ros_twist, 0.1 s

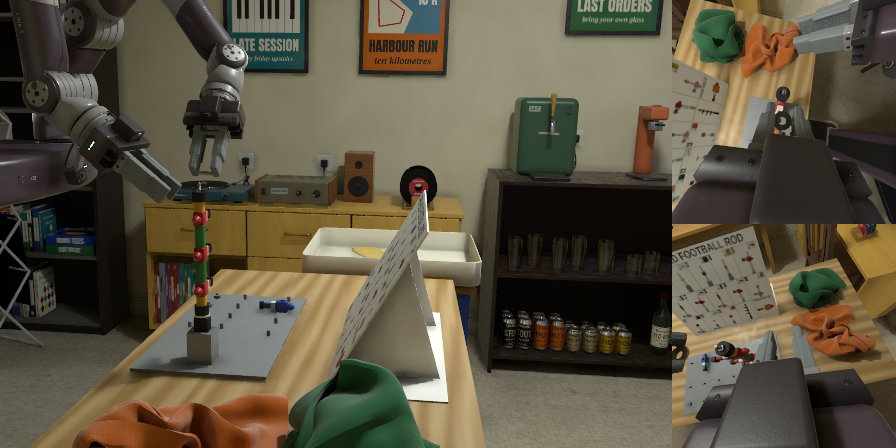R 431 -224 316, 79 -8 -61, -10 -100 0, 26. L 447 -82 335, 0 -64 -77, -100 -1 0, 26. Base. Camera 797 -1168 466, -12 97 -20, 99 12 2

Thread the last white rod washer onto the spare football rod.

right_twist: {linear: {x: 0.001, y: -0.004, z: -0.001}, angular: {x: 0.00, y: 0.00, z: 0.00}}
right_gripper: {position: 0.026}
left_twist: {linear: {x: 0.008, y: -0.117, z: -0.002}, angular: {x: 0.00, y: 0.00, z: 0.00}}
left_gripper: {position: 0.018}
cmd_vel: {linear: {x: 0.000, y: 0.000}, angular: {z: 0.00}}
